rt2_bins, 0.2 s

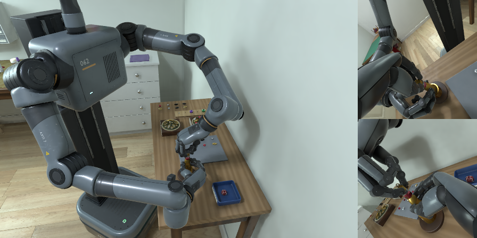R 500 -24 838, -67 70 -26, 72 69 0, 16, tips 16 29 124, 25 60 124, 6 62 124, -14 43 56. L 495 -21 899, 0 0 -100, 81 59 0, 9, tips 17 -34 124, 25 -60 125, 6 -58 125, -13 -40 67. Base. Camera 709 -512 1441, -37 72 -59, 89 45 0

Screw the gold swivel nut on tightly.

0 128 128 128 128 128 128 252 128 128 128 128 128 128 128 128 128 128 128 128 128 128 128 128 128 125 255 128 127 127 128 129 128 128 127 128 128 128 128 128 128 128
